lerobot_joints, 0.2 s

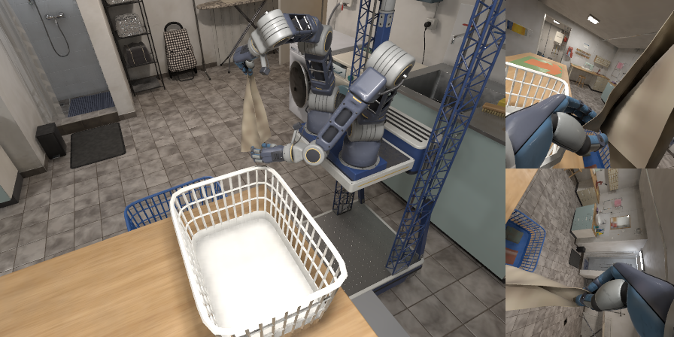R joints -41 25 -7 51 -51 115 49, 617 15 1435, -32 -44 -84, 73 -68 8, 0, tips 13 32 106, 14 41 105, 2 39 106, -11 38 102. L joints 65 27 51 137 104 48 -83, 620 77 1178, 10 -95 -29, -99 -10 1, 29, tips 13 -19 104, 18 -60 106, 4 -60 105, -10 -60 102. Torso joints 630. Camera 980 925 1825, -28 -73 -63, -91 41 -6
{"right_j1.pos": -40.9, "right_j2.pos": 25.5, "right_j3.pos": -6.7, "right_j4.pos": 50.8, "right_j5.pos": -50.6, "right_j6.pos": 115.4, "right_j7.pos": 49.3, "right_grip.pos": 0, "right_thumb_x.pos": 13.0, "right_thumb_y.pos": 31.7, "right_thumb_z.pos": 105.7, "right_index_x.pos": 14.2, "right_index_y.pos": 41.4, "right_index_z.pos": 105.0, "right_middle_x.pos": 2.5, "right_middle_y.pos": 39.0, "right_middle_z.pos": 105.9, "right_ring_x.pos": -10.6, "right_ring_y.pos": 38.3, "right_ring_z.pos": 102.0, "left_j1.pos": 64.8, "left_j2.pos": 27.5, "left_j3.pos": 50.9, "left_j4.pos": 137.2, "left_j5.pos": 103.6, "left_j6.pos": 48.2, "left_j7.pos": -82.7, "left_grip.pos": 36, "left_thumb_x.pos": 12.9, "left_thumb_y.pos": -18.6, "left_thumb_z.pos": 104.1, "left_index_x.pos": 17.7, "left_index_y.pos": -59.8, "left_index_z.pos": 105.7, "left_middle_x.pos": 3.5, "left_middle_y.pos": -60.1, "left_middle_z.pos": 105.2, "left_ring_x.pos": -10.4, "left_ring_y.pos": -60.5, "left_ring_z.pos": 102.4, "t1.pos": 630.1}

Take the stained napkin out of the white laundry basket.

{"right_j1.pos": -40.9, "right_j2.pos": 25.5, "right_j3.pos": -6.7, "right_j4.pos": 50.8, "right_j5.pos": -50.6, "right_j6.pos": 115.4, "right_j7.pos": 49.3, "right_grip.pos": 0, "right_thumb_x.pos": 14.5, "right_thumb_y.pos": 52.2, "right_thumb_z.pos": 97.9, "right_index_x.pos": 16.4, "right_index_y.pos": 29.7, "right_index_z.pos": 100.5, "right_middle_x.pos": 3.9, "right_middle_y.pos": 33.9, "right_middle_z.pos": 103.3, "right_ring_x.pos": -10.5, "right_ring_y.pos": 38.0, "right_ring_z.pos": 101.7, "left_j1.pos": 64.9, "left_j2.pos": 27.4, "left_j3.pos": 50.9, "left_j4.pos": 137.2, "left_j5.pos": 103.6, "left_j6.pos": 48.2, "left_j7.pos": -82.6, "left_grip.pos": 26, "left_thumb_x.pos": 12.8, "left_thumb_y.pos": -21.6, "left_thumb_z.pos": 104.1, "left_index_x.pos": 17.7, "left_index_y.pos": -53.9, "left_index_z.pos": 105.6, "left_middle_x.pos": 3.5, "left_middle_y.pos": -55.2, "left_middle_z.pos": 105.2, "left_ring_x.pos": -10.4, "left_ring_y.pos": -54.6, "left_ring_z.pos": 102.4, "t1.pos": 630.1}
